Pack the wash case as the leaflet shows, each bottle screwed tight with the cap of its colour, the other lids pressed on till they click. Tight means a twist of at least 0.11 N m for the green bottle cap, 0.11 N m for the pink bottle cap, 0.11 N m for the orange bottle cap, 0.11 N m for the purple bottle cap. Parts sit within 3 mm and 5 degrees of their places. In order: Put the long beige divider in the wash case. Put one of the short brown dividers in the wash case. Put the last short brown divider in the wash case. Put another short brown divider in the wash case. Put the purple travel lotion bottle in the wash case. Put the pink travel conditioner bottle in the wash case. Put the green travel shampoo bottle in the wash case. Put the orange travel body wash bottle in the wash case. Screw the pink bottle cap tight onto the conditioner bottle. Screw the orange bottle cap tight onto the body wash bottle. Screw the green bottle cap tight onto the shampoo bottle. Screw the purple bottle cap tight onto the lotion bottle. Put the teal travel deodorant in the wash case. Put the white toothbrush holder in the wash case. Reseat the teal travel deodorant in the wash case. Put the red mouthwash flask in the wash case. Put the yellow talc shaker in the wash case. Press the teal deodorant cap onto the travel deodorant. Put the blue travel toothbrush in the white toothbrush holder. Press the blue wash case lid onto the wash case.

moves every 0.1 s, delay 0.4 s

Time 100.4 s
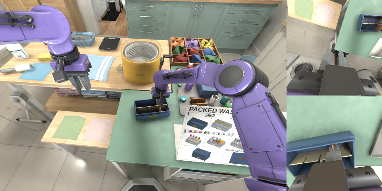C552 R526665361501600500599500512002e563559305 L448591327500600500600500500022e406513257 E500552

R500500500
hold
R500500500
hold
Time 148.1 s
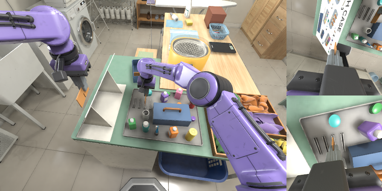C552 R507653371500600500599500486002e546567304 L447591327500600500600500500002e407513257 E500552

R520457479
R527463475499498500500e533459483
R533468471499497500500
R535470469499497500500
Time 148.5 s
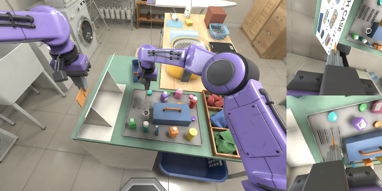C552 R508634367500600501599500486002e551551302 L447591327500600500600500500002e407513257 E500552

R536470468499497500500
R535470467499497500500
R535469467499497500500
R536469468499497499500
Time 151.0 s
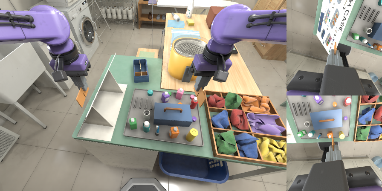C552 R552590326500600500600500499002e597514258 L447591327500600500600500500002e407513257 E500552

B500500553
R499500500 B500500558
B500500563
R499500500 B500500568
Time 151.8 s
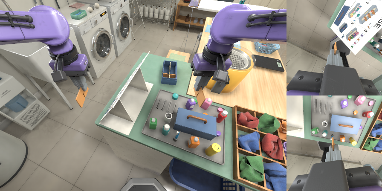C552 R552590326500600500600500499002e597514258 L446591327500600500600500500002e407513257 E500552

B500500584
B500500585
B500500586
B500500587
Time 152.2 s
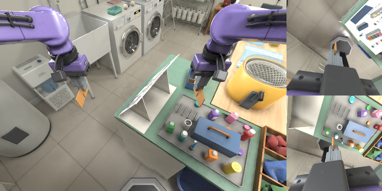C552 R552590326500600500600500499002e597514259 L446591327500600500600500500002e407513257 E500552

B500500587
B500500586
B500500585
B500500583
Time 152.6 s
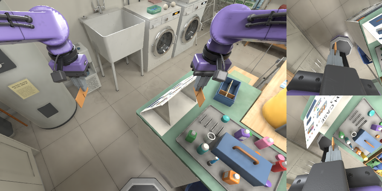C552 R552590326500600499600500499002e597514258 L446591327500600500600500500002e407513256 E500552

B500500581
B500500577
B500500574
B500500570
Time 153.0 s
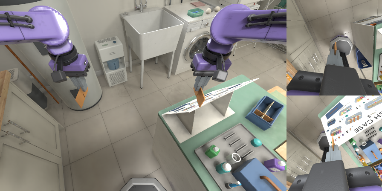C552 R552590326500600499600500499002e597514259 L446591327500600500600500500002e407513256 E500552

B500500565
B500500560
B500500555
B500500549
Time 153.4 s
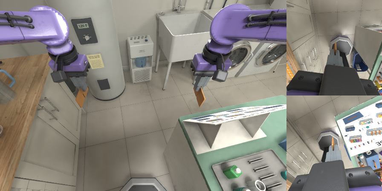C552 R552590326500600500600500499002e597514259 L446591327500600500600500500002e407513257 E500552

L501500500 B500500543
B500500537
B500500531
R501500500 L501499500 B500500523
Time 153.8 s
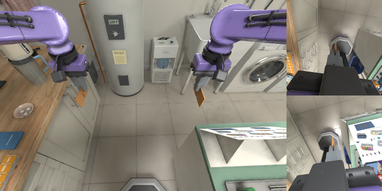C552 R552590326500600500600500499002e597514259 L446591327500600500600500500002e407513257 E500552

B500500516
R502500499 L502499501 B500500509
B501500504
L501500500 B506500500
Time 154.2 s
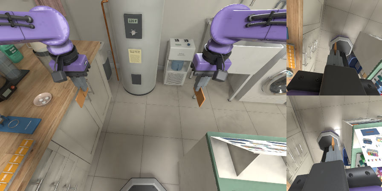C552 R552590326500600500600500499002e597514259 L446591327500600500600500500002e407513257 E500552

B514500499
B523500499
B531500499
B539500499
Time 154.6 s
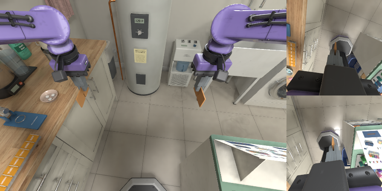C552 R553590326500600500600500499002e597514258 L447591327500600500600500500002e408512257 E500552

B546500499
B553500499
B558500499
B563500499
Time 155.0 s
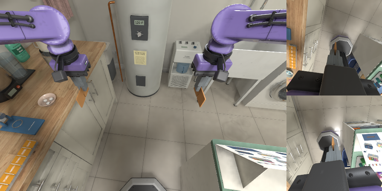C552 R553590326500600500600500499002e597514259 L447591327500600501600500500002e407513258 E500552

B567500499
B570500499
B571500499
B572500499
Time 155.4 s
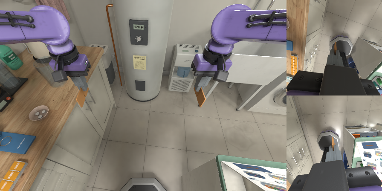C552 R553590326500600500600500499002e597514259 L447591327500600500600500500002e407513258 E500552

B572500499
B571500499
B569500499
B565500499
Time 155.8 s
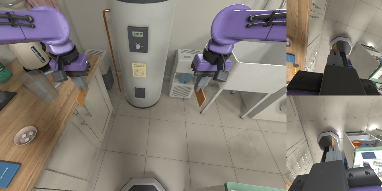C552 R553590326500600500600500499002e597514258 L447591327500600500600500500002e407512257 E500552

B561500499
B556500499
B550500499
B543500499
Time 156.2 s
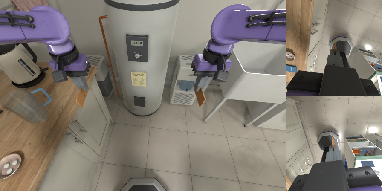C552 R553590326500600500600500499002e597514258 L447591327500600500600500500002e407512257 E500552

B535500499
L500499498 B527500500
B519500500
B511500500
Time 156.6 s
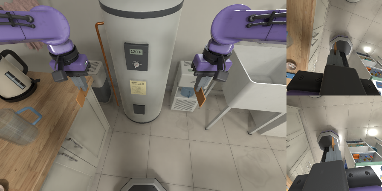C552 R553590326500600499600500499002e597514258 L447591327500600500600500500002e407512256 E500552

B504500499
B503500495
B506500489
B509500482
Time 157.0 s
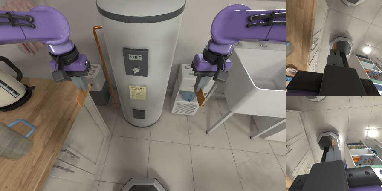C552 R553590326500600499600500499002e597514258 L447591327500600500600500500002e407512256 E500552

B512500475
B516499468
L501500501 B520499462
R502500500 B523499458
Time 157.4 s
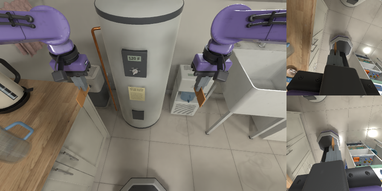C552 R553590326500600500600500499002e597514259 L447591328500600501600500500002e408513258 E500552

B525499453
L501500501 B528499446
B531498441
R501500500 B534498436
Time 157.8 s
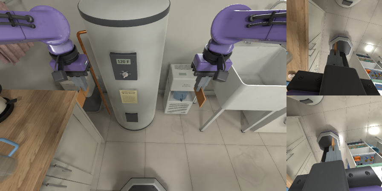C552 R553590326500600500600500499002e597514258 L447591327500600500600500500002e408513257 E500552

L502500501 B536498433
B538497429
B539497424
B541497422
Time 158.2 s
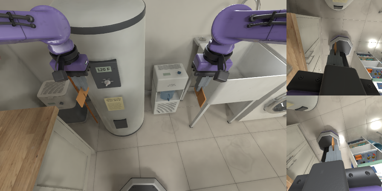C552 R553590326500600500600500499002e598514259 L447591328500600500600500500002e408512257 E500552

Re502502501 B543497421
B544496417
R501501500500501500500 B544496415
R502500500 B545496415
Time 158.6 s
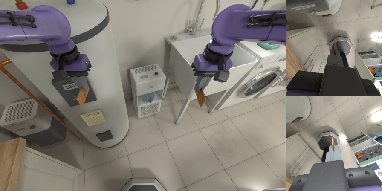C552 R553590326500600500600500499002e598514258 L447591327500600500600500500002e408512257 E500552

R502500499 B546496415
B546496414
B545496414
B545496415
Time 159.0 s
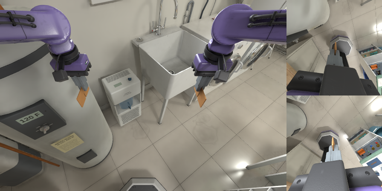C552 R553590326500600500600500499002e598514258 L447591327500600500600500500002e408512257 E500552

B545496416
B544496419
B542496421
B540496423
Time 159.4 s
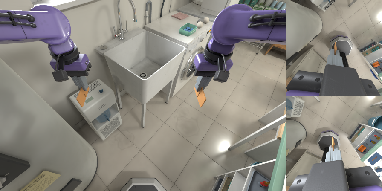C552 R553590326500600500600500498002e598514258 L447591327500600500600500500002e408512257 E500552

B539496427
B538497431
B535497435
B533497438
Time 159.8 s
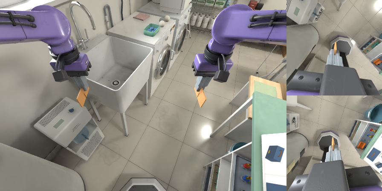C552 R553590326500600500600500498002e598514258 L447591327500600500600500500002e408512257 E500552

B530497443
R500499499 B528498450
B525498456
B522498462
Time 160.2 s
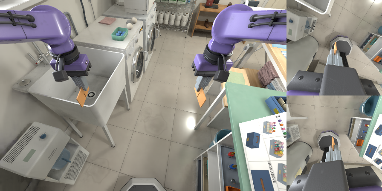C552 R553590326500600500600500498002e598514258 L447591327500600500600500500002e408512257 E500552

B519498467
B516499473
R499500499 L499499498 B512499479
B509499484
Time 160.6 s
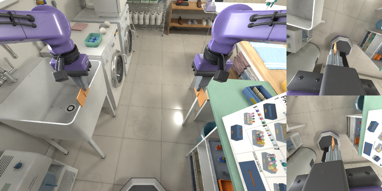C552 R553590326500600500600500498002e597514258 L447591327500600500600500500002e407512257 E500552

R498499499500499500500 B506499488
hold
L499500499 B504499498
B512499498
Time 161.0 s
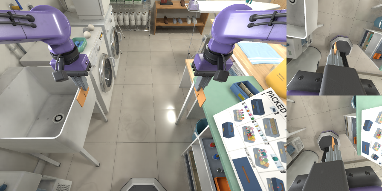C552 R553590326500600500600500498002e597514258 L447591327500600500600500500002e407512257 E500552

B522499499
L501502504499500500500 B532499505
B541500509
B549500511
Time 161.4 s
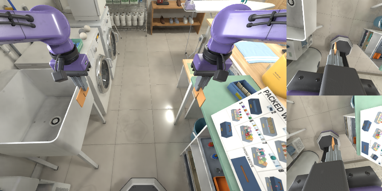C552 R552590326500600500600500499002e597514259 L447591327500600500600500500002e408512257 E500552

B555501510
B561501510
B566502508
B569502507
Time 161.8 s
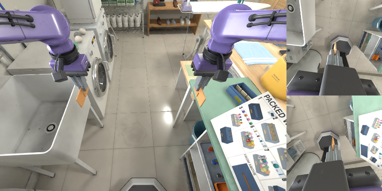C552 R552590326500600500600500499002e597514259 L447591327500600500600500500002e407513258 E500552

B570502505
B571502503
B570502503
B567502502
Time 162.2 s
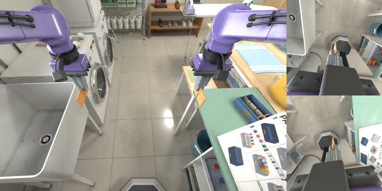C552 R552589326500600500600500499002e598514259 L447591327500600500600500500002e407513258 E500552

B562502500
L500499499 B557502498
B551501497
B543501496
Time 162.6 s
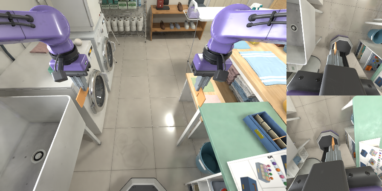C552 R552590326500600499600500499002e597514258 L447591327500600500600500500002e407512257 E500552

B535501497
B525501498
B516501498
hold
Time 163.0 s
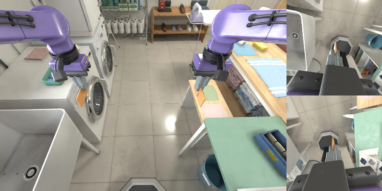C552 R552590326500600499600500499002e598514258 L447591327500600500600500500002e407512256 E500552

hold
hold
hold
hold
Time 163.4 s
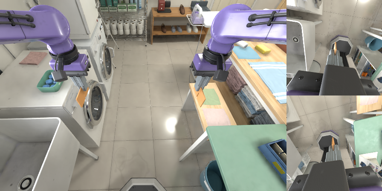C552 R552590326500600499600500499002e597514258 L447591327500600500600500500002e407512256 E500552

hold
hold
hold
B500500500
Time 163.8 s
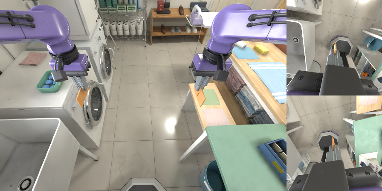C552 R552590326500600500600500499002e597514259 L447591327500600500600500500002e407513258 E500552

B505500500
B518500500
B534500499
B545500495
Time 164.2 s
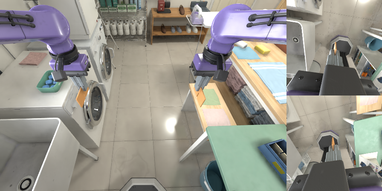C552 R552590326500600499600500499002e597514258 L447591327500600500600500500002e407512257 E500552

B549499495
B544499495
B531499497
B514499499
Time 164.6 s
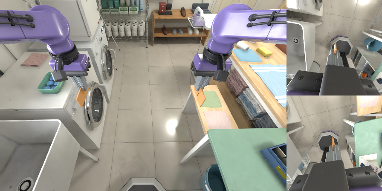C551 R552589327500600501600500499002e598514261 L447590328500600501600500500002e407513260 E500552

B503499497
B501499492
B503499484
B506499476
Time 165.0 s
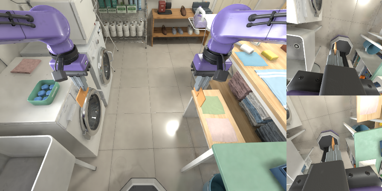C552 R552590325500600498600500499002e597514256 L447592327500600499600500500002e407512254 E500552

B508499469
R502501502 B510499461
L502499499 B511499454
B512499448
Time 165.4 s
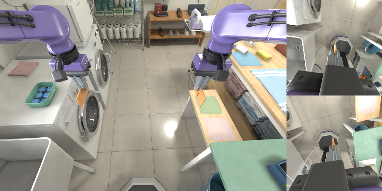C551 R553589327500600500600500499002e598514260 L447590328500600501600500500002e408513259 E500552

B513499442
B514498437
R501501501 B516498432
B517498428
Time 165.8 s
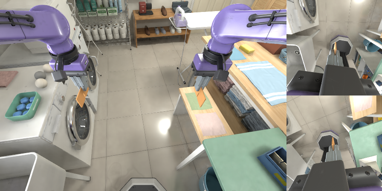C552 R553590326500600499600500499002e598514258 L447591327500600500600500500002e408512257 E500552

B518498425
B518498422
B519498419
B520498417
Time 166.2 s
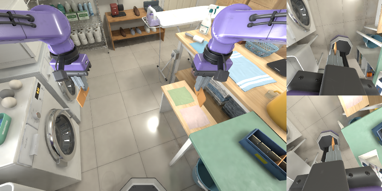C552 R553590326500600500600500499002e598514258 L447591327500600500600500500002e408512257 E500552

L501500500 B520498416
B520498415
B519498415
B519498416
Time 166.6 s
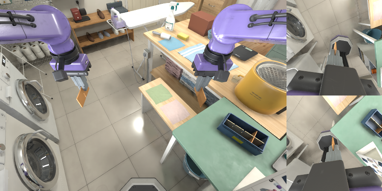C552 R553590326500600500600500499002e598514258 L447591328500600500600500500002e408512257 E500552

B519498417
B519498419
B518498422
B517498426
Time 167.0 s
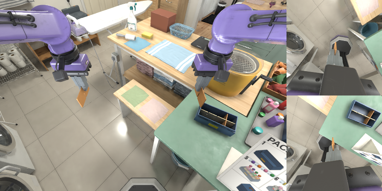C552 R553590326500600499600500499002e598514258 L447591327500600500600500500002e408512257 E500552

B516498429
B515498434
B514498439
B513498444
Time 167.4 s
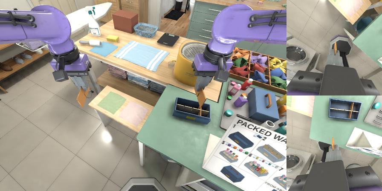C552 R553590326500600500600500499002e598514258 L447591327500600500600500500002e408512257 E500552

B512498450
L499500499 B510498457
R499500500 B508498464
B506498469
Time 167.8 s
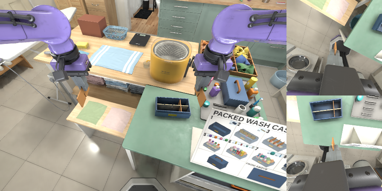C552 R553590326500600500600500499002e598514258 L447591327500600500600500500002e408512257 E500552

L499499499 B505499476
R499499499 L499499499 B503499483
R499499500 B501499491
L498500499
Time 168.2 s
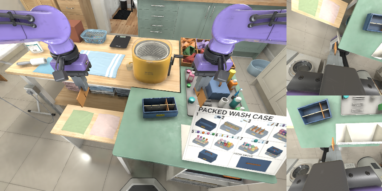C552 R553590326500600499600500499002e598514258 L447591327500600500600500500002e408512257 E500552

hold
hold
R500500500
hold
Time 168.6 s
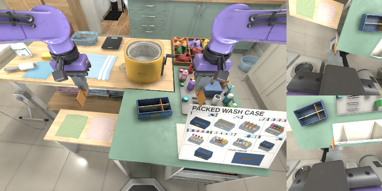C552 R553590326500600499600500499002e597514258 L447591327500600500600500500002e407512257 E500552

hold
hold
R499500500 B500500500
R495502504
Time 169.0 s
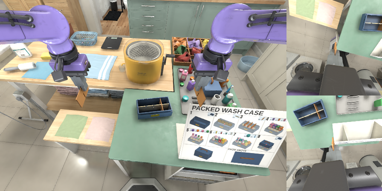C552 R553590326500600500600500499002e598514259 L447591327500600500600500500002e408512257 E500552

R490505510500499500500
R482509517500498500500
R476513523500497500500
R470515529500496500500
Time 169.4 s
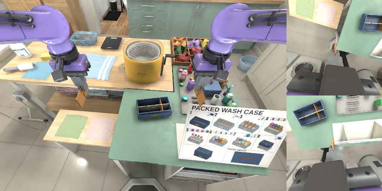C552 R552590326500600500600500499002e597514259 L447591327500600500600500500002e407512257 E500552

R466517533501496500500
R464518535501496500500
R463518535501496501500e469517537
R464518535501496501500e470520536
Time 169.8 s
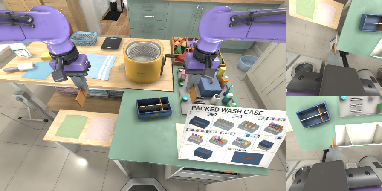C552 R546593332500600499600500502002e592514265 L447591327500600500600500500002e407512257 E500552

R464518535501496501500e469522534
R464520534501496500500e467524532
R465522532501496500500
R472529526
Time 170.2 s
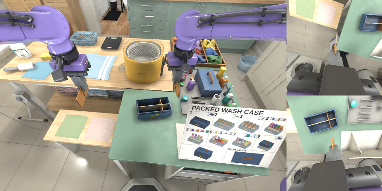C552 R534599344501600499600499506002e581518278 L447591327500600500600500500002e408512257 E500552

R481536519
R490544512
R496548508
R498551505
